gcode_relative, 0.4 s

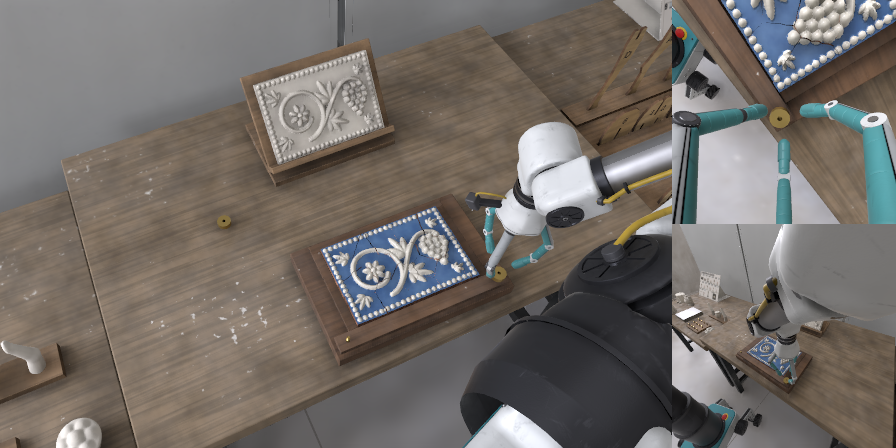R 225 -467 92, 0 0 -100, 16 -99 0, 43, tips 0 -28 199, 24 14 200, -25 14 199. Base. Camera 51 97 997, 40 -37 -84, -68 -73 0

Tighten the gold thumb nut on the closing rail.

G91 G1 X-5.3 Y0.2 Z-0.2 A0.1 B-0.1 C43.8 S43.5
